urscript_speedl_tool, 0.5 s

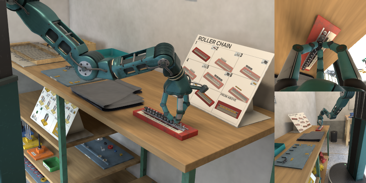R 149 497 1155, 0 100 0, -79 0 -61, 15, tips 0 -16 152, 13 8 152, -14 8 152. Base. Camera 551, 1 33 94, 100 -3 0

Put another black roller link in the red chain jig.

speedl(in_tool([-0.001, -0.002, 0.001, 0.00, 0.00, 0.00]), a=5)
rq_move(254)
set_thumb([0.000, 0.000, 0.000])
set_index([0.000, 0.000, 0.000])
set_middle([0.000, 0.000, 0.000])
set_base([0.000, 0.000, 0.000])
